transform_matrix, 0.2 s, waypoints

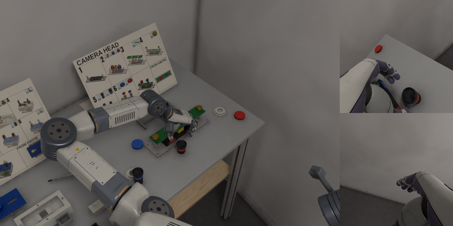R 519 42 274, 0 0 -100, 100 0 0, 96, tips 15 -12 123, 21 106 124, 4 106 125, -13 107 122, -28 104 102. L 281 595 101, -1 0 -100, -99 -11 1, 58, tips 15 -10 124, 24 -83 125, 7 -83 125, -10 -40 66, -21 -39 59. Base. Camera -17 -206 1097, 21 67 -72, 95 -30 0
right matrix: 0.001 1.000 -0.001 0.519 1.000 -0.001 -0.001 0.042 -0.001 -0.001 -1.000 0.274; gripper: 0.096; thumb: 0.015 -0.012 0.123; index: 0.021 0.106 0.124; middle: 0.004 0.106 0.125; ring: -0.013 0.107 0.122; little: -0.028 0.104 0.102
left matrix: 0.110 -0.994 -0.010 0.281 -0.994 -0.110 -0.001 0.595 0.000 0.010 -1.000 0.101; gripper: 0.058; thumb: 0.015 -0.010 0.124; index: 0.024 -0.083 0.125; middle: 0.007 -0.083 0.125; ring: -0.010 -0.040 0.066; little: -0.021 -0.039 0.059
base: 0.000 0.000 0.000

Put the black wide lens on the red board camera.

right matrix: 0.001 1.000 -0.001 0.519 1.000 -0.001 0.000 0.042 0.000 -0.001 -1.000 0.274
left matrix: 0.141 -0.990 -0.004 0.284 -0.990 -0.141 -0.002 0.593 0.002 0.004 -1.000 0.101; ring: -0.010 -0.040 0.065
